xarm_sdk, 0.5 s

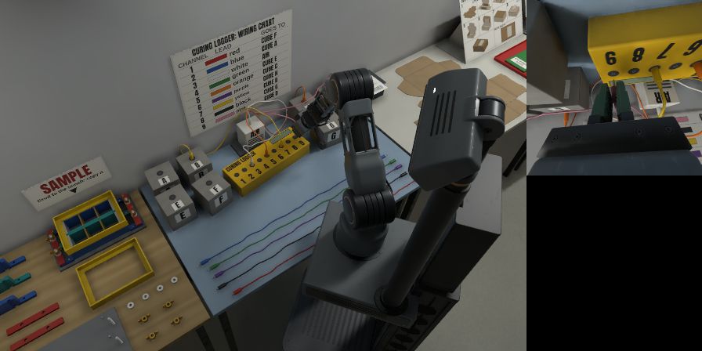R 374 -407 108, 45 -21 -87, 43 90 0, 11. Base. Camera 79 667 1242, 24 -57 -78, -94 -34 -4
arm.set_servo_cartesian([374.3, -407.1, 108.4, 179.8, 29.8, 154.1])
arm.set_gripper_position(96)
base.move(0.0, 0.0, 0.0)

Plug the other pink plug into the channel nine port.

arm.set_servo_cartesian([374.4, -405.9, 94.8, 179.5, 30.3, 154.0])
arm.set_gripper_position(1)
base.move(0.3, 0.0, 0.0)
